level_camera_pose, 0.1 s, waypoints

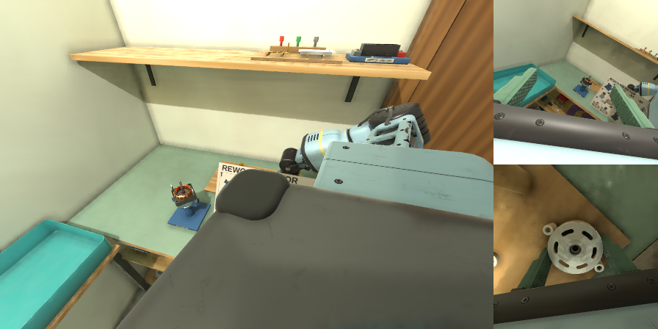R 186 598 533, 13 99 9, 60 0 -80, 73. L -372 162 -278, -17 7 98, 96 -21 18, 110. Base. Head -61 39. Camera 632, 0 63 78, 100 0 0
R546650383513599509560500420073 L407540180483507598596479518110 B500500500 E500500

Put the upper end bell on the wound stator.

R543636386513599510560500420063 E503500
